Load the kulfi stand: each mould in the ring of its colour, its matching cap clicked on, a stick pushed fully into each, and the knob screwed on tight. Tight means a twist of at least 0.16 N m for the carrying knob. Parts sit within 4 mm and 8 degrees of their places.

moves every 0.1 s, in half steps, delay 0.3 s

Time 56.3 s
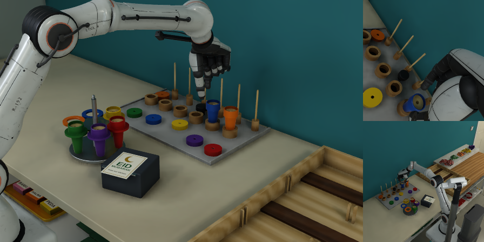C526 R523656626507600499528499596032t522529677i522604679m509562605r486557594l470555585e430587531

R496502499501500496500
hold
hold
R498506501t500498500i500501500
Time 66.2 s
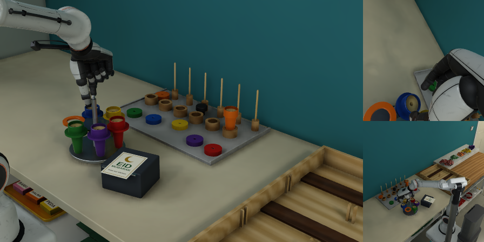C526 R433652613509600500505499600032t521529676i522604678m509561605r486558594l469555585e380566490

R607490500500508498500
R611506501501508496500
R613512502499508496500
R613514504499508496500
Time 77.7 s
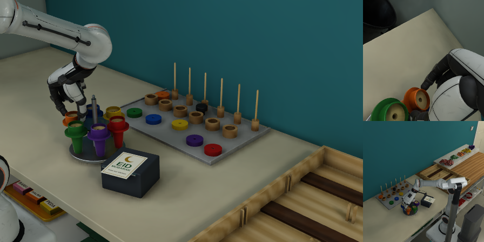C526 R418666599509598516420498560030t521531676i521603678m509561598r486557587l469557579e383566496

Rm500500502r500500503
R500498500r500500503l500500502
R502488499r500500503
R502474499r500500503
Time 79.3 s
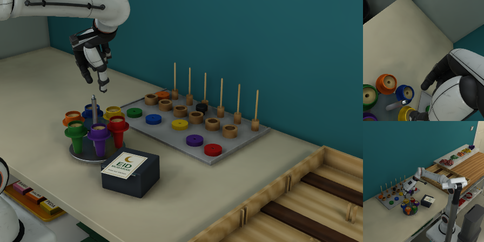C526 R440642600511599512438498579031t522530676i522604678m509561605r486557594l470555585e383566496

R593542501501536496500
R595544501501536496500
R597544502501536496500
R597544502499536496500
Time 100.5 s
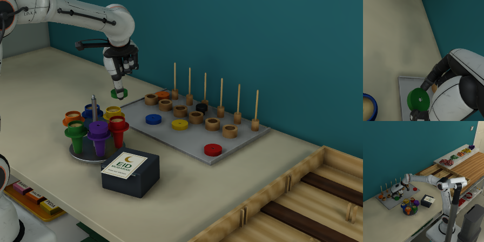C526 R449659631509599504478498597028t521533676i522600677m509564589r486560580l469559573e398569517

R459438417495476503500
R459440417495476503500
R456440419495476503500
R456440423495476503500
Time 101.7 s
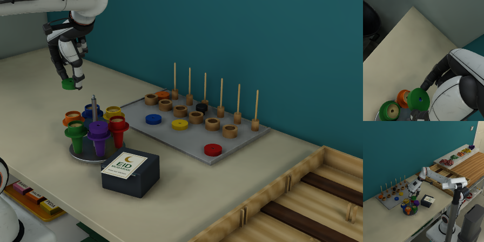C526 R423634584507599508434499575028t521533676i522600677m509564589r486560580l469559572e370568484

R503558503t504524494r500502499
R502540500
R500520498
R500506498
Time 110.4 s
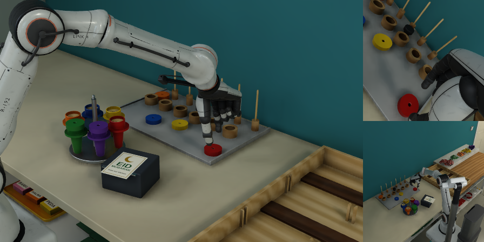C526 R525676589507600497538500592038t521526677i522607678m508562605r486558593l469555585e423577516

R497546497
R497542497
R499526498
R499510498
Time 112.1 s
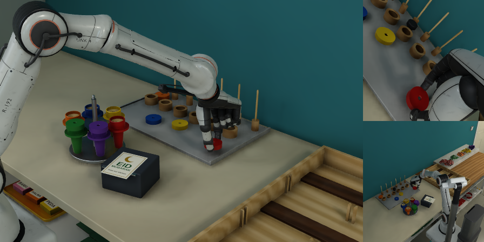C526 R525682588508600497538500592026t522534676i522602677m509562598r486558587l470557579e424578516

Rm500500496r499501496l500501497
R499498498m500500496r499501496l500501497
hold
Rm500501497r500502498l500501498
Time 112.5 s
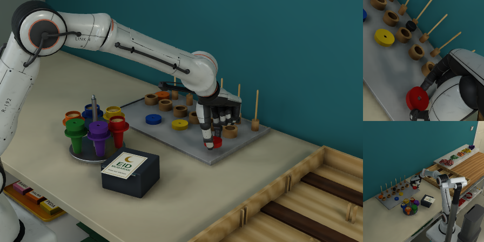C526 R525681588507600497538500592027t521534676i522601678m509562594r486558584l470558576e424578516

hold
R499496498
hold
R498498500
hold
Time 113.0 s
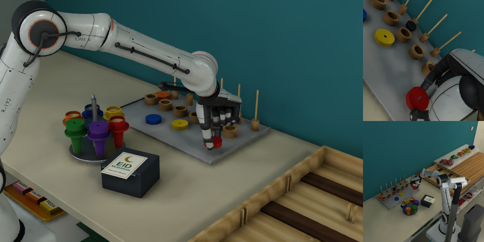C526 R525681588507600497538500592027t521534676i522601678m509563589r486560580l469560572e424578516

R498498500
R496488499
R492478498500496500500
R475474500500488500500
R456474501502480500500
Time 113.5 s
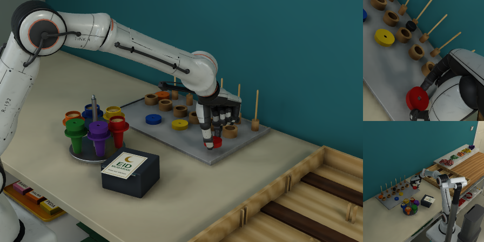C526 R525680588507600497538500592027t521534676i522601678m509563589r486561580l469560572e424578516

R440474501502472500500
R430472499500466502500
R426472500500464502500
R424470499501464502500
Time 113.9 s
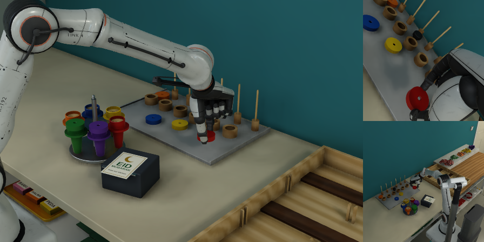C526 R518675589508600498528499596027t521534676i522601678m509563589r486561580l469560572e420576514

R421470501501466504500
R419470502501464504500
R421472501499464504500
R423470501499464506500
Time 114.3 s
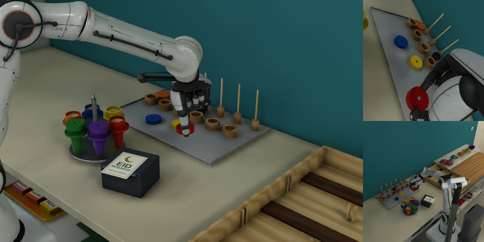C526 R500668590509600501498499600027t521534676i522601678m509563589r486561580l469560572e411571511

R423470501499464506500
R423472501499464504500
R423472501501464504500
R426472500500464506500
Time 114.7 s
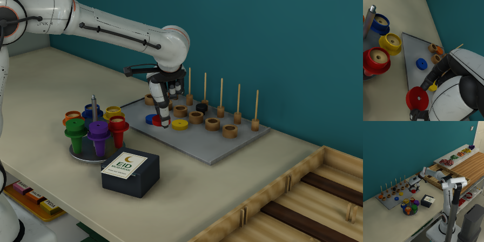C526 R485663590508600503474499597027t521534676i522601678m509563589r486561580l469560572e406570509

R428472500499464506500
R431474503499466504500
R437478503499470504500
R446484501499474504500
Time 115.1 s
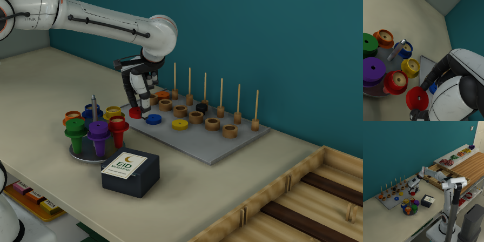C526 R466656591506600506446498584027t521534676i522601678m509563589r486561580l469560572e399568507

R465500499499484504500
R484512498499492504500
R494512499
hold
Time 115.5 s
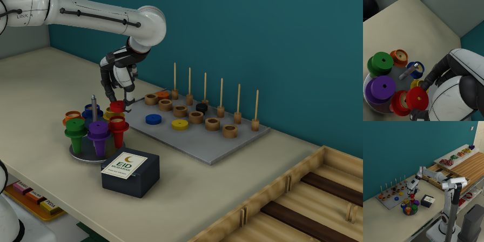C526 R455653592504600507432498573027t521534676i522601678m509563589r486561580l469560572e396567506

hold
hold
R500508500
R500520500
R499532498
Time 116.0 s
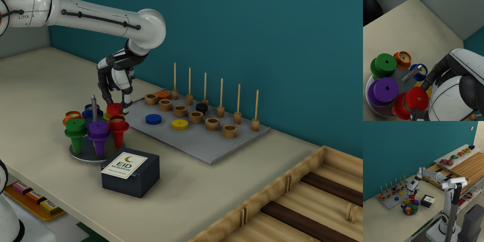C526 R453655592503600507431497572027t521534676i522601678m509563589r486561580l469560572e397568507

R499538496
R499536498
R498530500500500498500
R498522500
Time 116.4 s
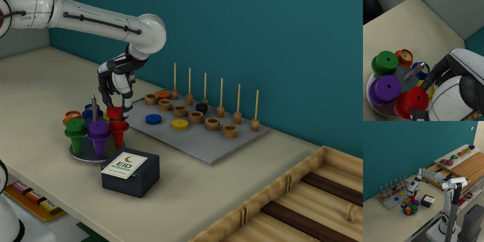C526 R453659592502600506431497572027t521534676i522601678m509563589r486561580l469560572e398568507

R498522500
Rt503524495i503477495m500501500r499501499
hold
R497502495
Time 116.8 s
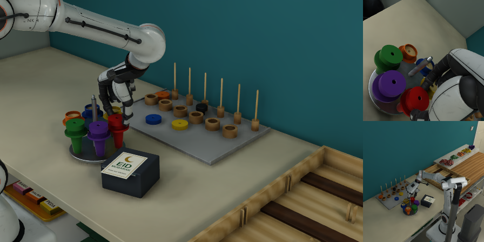C526 R453664592503600507431497572027t520533676i522601677m509563589r486561580l469560572e399568508

R497492495
R497482495
R499476496
R500482498
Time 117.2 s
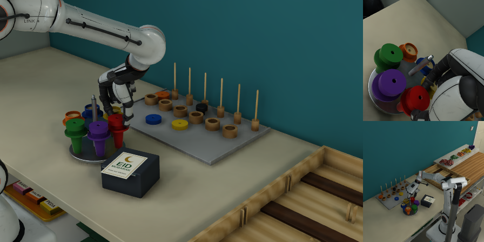C526 R454665592503600507431497572027t520535676i522601678m509564589r485561579l469560572e399568508

hold
hold
R500502500498500501500
R502506500497500503500
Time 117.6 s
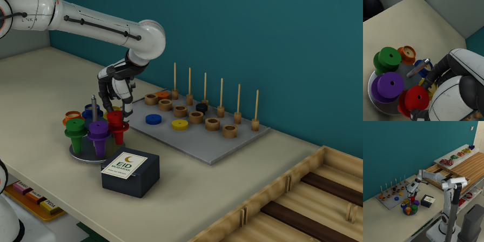C526 R454662592503600507431497572026t521535676i522601678m509564589r485561579l469560572e398568508

R504508501497500505500
R504510501497500505500
R501510502497500505500
R500506502
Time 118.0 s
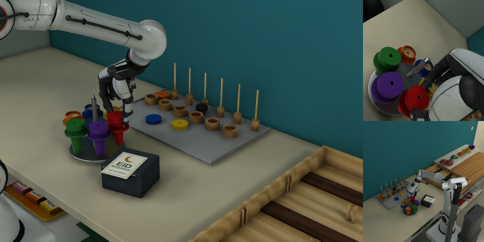C526 R454662592502600505431498572026t521535676i522601678m509564589r485561579l469560572e400568509

R498502500500500502500
hold
hold
Rt501517496i501482496
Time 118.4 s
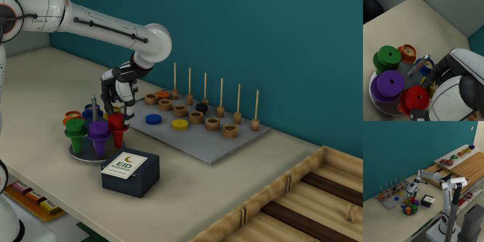C526 R454665593498600503431497572026t521535676i522601678m509564589r485561579l469560572e403569511

Rt500506499i500494499
Rt500499500i500501500
Rt500499500i501501500
R500500498t500498500i501502500
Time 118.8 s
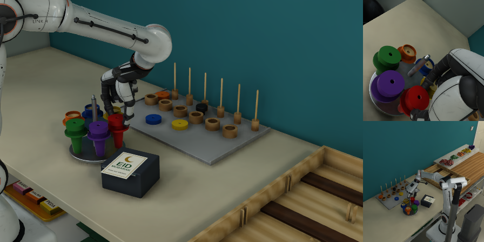C526 R454665593498600503431496572027t521534676i522601678m509564589r485561579l469560572e403569511

Rt500498500i500502500
Rt500494500i500505500m500499503r500499502l500499502
Rt501494500i500505500m500499508l500500504
Ri500503500m500497511r500497508l500498505
Ri499500500m500498510r500498505l501497508
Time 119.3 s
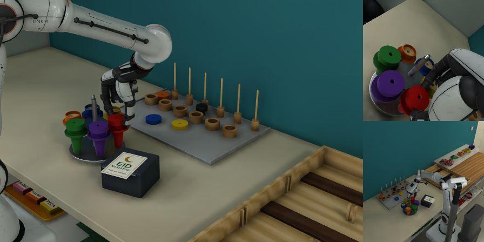C526 R454665593498600503431496572032t521531676i522604678m509564589r485561579l469560572e403569511

Rm500500508r501496506l501498505
Rr501497505l501500504
Rm500501503l501500502
Rr500500503l501500502
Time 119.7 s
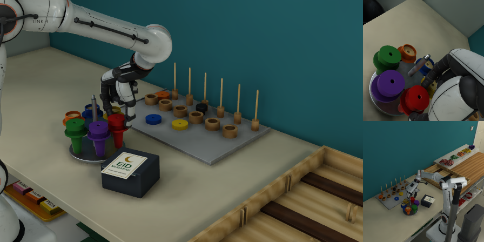C526 R454665593498600503431496572037t521526676i522608678m509561600r486558586l468557578e403569511

Rr500501502
R498496500l500499502
R498488500r499501502
R502478500
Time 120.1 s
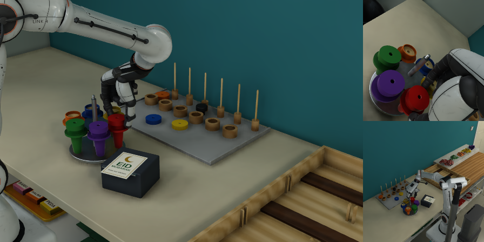C526 R454665593498600503431496572038t522526676i521607678m509562605r486555591l470557583e403569511

R511462507500504498500
R520454517501512496500r500501501l501500500
R539472535502520492500
R556500549502528490500
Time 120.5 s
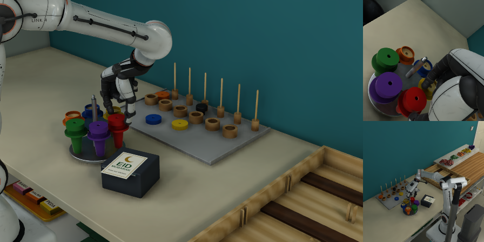C526 R455660594498600503432497573038t522526676i521607678m509562605r486556593l469556584e402569511

R562520557502532490500
R563526559505534487500
R564528555506532485500
R567528554506532485500
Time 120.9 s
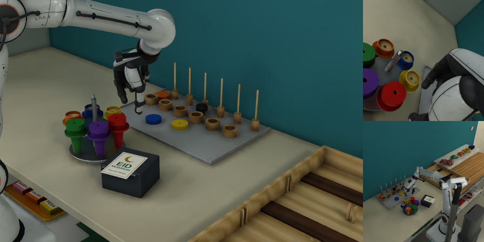C526 R465658602504600503444499583038t522526676i521607678m509562605r486557594l470556584e404570512

R566528558506534485500
R561530559506532485500
R561530559508532485500
R562530555508532485500
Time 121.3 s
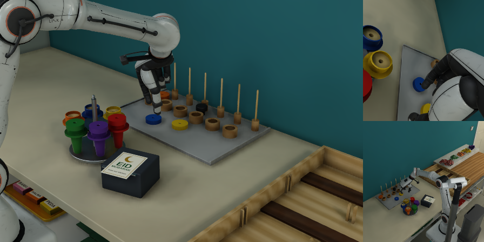C526 R482665616513599502470502595038t522526676i521607678m509562605r486557594l470556584e411573520

R554528547506528485500
R541526533505520487500
R523524516504512491500
R507520504
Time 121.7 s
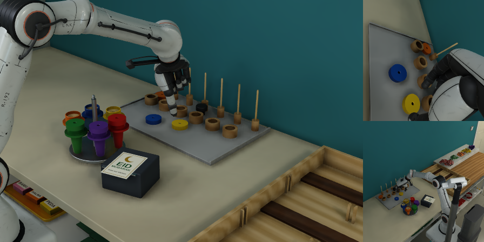C526 R496672628522598500493502600038t522526676i521607678m509562605r486557594l470556584e416578527

R500512500
hold
R499500498
hold
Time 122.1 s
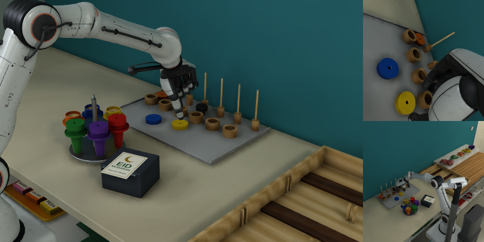C526 R499676631525597500498501600038t522526676i521607678m509562605r486557594l470556584e417579529

Rt500498500i500501500
R499508498
R497518497
R497534497
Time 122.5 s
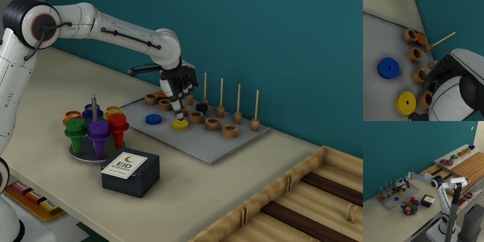C526 R499676631525597500498500600038t522526676i521607678m509562605r486557594l470556584e417579529

R498544500
R498542500
R498526500
R499508498
